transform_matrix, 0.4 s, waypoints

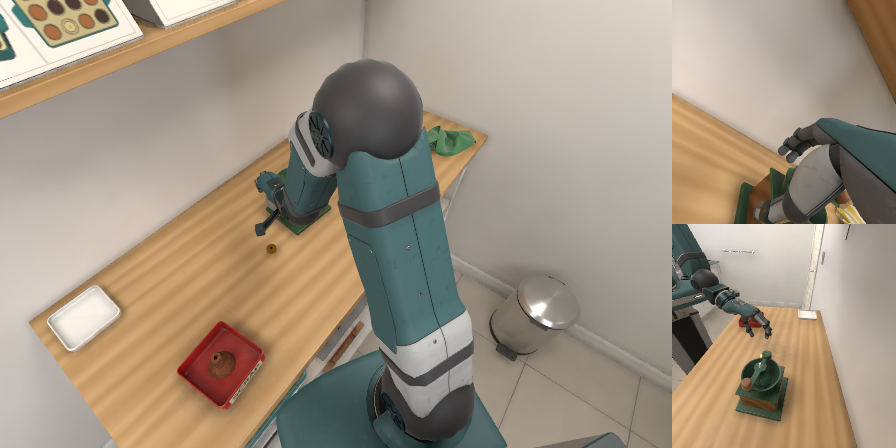R 605 91 176, 37 5 -93, 92 13 37, 65, tips 15 7 125, 24 87 125, 6 87 125. Camera 10 145 803, 58 -23 -78, -37 -93 0
matrix: -0.139 0.918 0.370 0.605 0.990 0.130 0.049 0.091 -0.003 0.373 -0.928 0.176; gripper: 0.065; thumb: 0.015 0.007 0.125; index: 0.024 0.087 0.125; middle: 0.006 0.087 0.125

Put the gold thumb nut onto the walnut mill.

matrix: -0.193 0.974 0.119 0.580 0.981 0.191 0.028 0.120 0.005 0.122 -0.993 0.098; index: 0.024 0.086 0.125; middle: 0.006 0.086 0.125
